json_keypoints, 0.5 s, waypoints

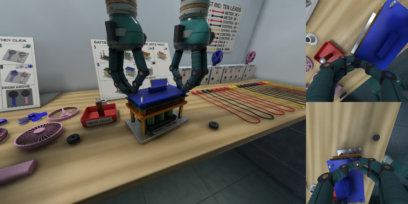R 468 -126 123, 0 0 -100, -90 -44 0, 11, tips 0 -15 145, 12 13 145, -12 12 146. L 463 25 122, 0 0 -100, -58 -81 0, 11, tips 0 16 145, 12 -13 145, -12 -12 145. Head -6 25. Camera 195 -9 200, 90 -9 -42, -10 -99 0
{"right": {"points": [467.8, -126.0, 242.8, 482.2, -119.0, 122.9, 454.2, -132.7, 122.8], "thumb": [0.0, -15.4, 144.6], "index": [11.5, 13.3, 145.2], "middle": [-11.5, 12.4, 145.5]}, "left": {"points": [462.7, 24.6, 241.9, 453.6, 12.0, 121.9, 471.6, 37.3, 121.9], "thumb": [0.0, 15.8, 144.7], "index": [11.5, -12.8, 145.1], "middle": [-11.5, -11.9, 145.2]}, "head": [-0.104, 0.436]}

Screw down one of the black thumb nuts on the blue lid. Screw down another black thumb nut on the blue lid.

{"right": {"points": [467.0, -127.3, 242.8, 476.8, -129.8, 122.8, 457.6, -124.2, 122.8], "thumb": [0.0, -0.2, 138.0], "index": [11.5, 4.6, 141.9], "middle": [-11.5, 4.5, 142.6]}, "left": {"points": [463.7, 24.1, 242.9, 453.6, 22.3, 122.9, 473.5, 26.7, 122.9], "thumb": [0.0, -0.2, 137.7], "index": [11.5, -3.8, 142.1], "middle": [-11.5, -2.2, 141.1]}}
